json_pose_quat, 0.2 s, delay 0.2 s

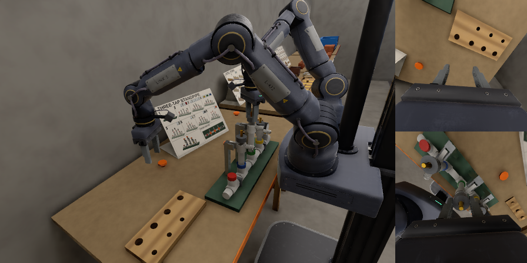R 306 44 268, 0 0 -100, 79 -62 0, 38. L 523 418 241, 0 0 -100, -30 95 -1, 56. Base. Camera 19 824 628, 53 -72 -45, -83 -55 -9
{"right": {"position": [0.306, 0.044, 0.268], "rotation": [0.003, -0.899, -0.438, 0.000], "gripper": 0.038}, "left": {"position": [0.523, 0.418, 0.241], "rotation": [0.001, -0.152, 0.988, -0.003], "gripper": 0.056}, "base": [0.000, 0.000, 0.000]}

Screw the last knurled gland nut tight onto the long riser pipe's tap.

{"right": {"position": [0.305, 0.043, 0.269], "rotation": [0.001, -1.000, -0.008, -0.001], "gripper": 0.028}, "left": {"position": [0.522, 0.418, 0.241]}, "base": [0.000, 0.000, -0.001]}
